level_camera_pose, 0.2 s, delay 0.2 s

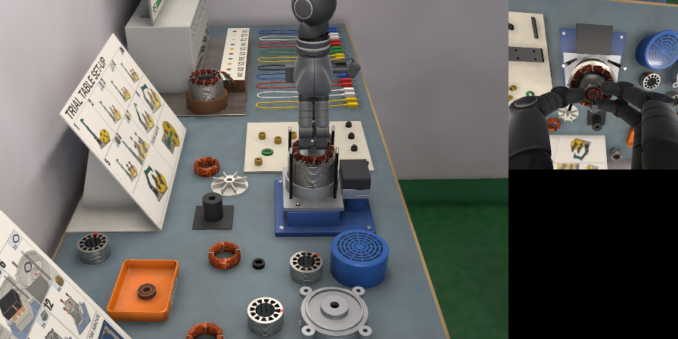R 95 566 1007, 1 100 -4, -3 -4 -100, 21, tips 0 -25 158, 15 20 160, -15 19 160. Base. Camera 727, -2 53 85, 100 3 0
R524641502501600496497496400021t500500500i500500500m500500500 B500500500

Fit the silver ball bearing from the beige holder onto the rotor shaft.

R524643502500600496497496400006t500505497i500494498m500495498
